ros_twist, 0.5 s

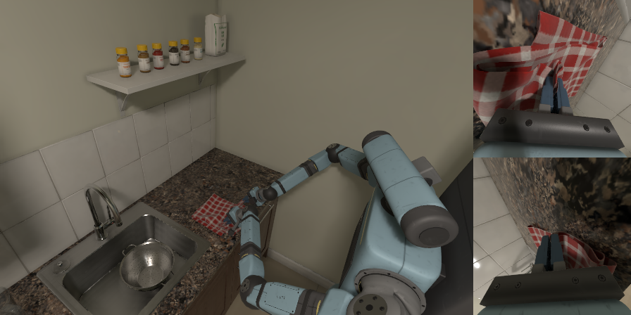R 672 -294 960, 77 0 -64, -64 0 -77, 3. L 684 -125 933, 71 2 -70, 70 3 71, 3. Camera 200 655 1921, 42 -72 -54, -84 -53 6

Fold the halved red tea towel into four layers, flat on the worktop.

right_twist: {linear: {x: -0.066, y: -0.010, z: 0.000}, angular: {x: 0.00, y: 0.00, z: 0.00}}
right_gripper: {position: 0.000}
left_twist: {linear: {x: -0.076, y: -0.009, z: 0.000}, angular: {x: 0.00, y: 0.01, z: 0.05}}
left_gripper: {position: 0.000}
